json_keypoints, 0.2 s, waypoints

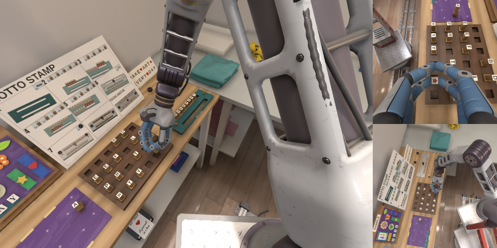R 576 319 67, -50 28 -82, 48 88 0, 0, tips 18 -3 146, 18 7 146, -18 12 146, -18 -13 146. Base. Head 2 52. Camera 278 193 578, 61 2 -79, 4 -100 0
{"arm": {"points": [636.4, 286.2, 165.7, 571.5, 310.4, 67.2, 581.2, 327.9, 67.2], "thumb": [18.4, -3.3, 146.0], "index": [18.4, 7.1, 146.0], "middle": [-18.4, 11.8, 145.8], "ring": [-18.4, -12.7, 145.9]}, "base": [0.0, 0.0, 0.000], "head": [0.040, 0.910]}

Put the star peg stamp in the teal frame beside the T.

{"arm": {"points": [659.0, 276.1, 189.6, 593.9, 300.3, 91.2, 603.6, 317.8, 91.2], "thumb": [18.4, 12.2, 136.6], "index": [18.4, -16.3, 132.6], "middle": [-18.4, -11.7, 133.5], "ring": [-18.4, 10.4, 134.3]}, "head": [0.042, 0.910]}
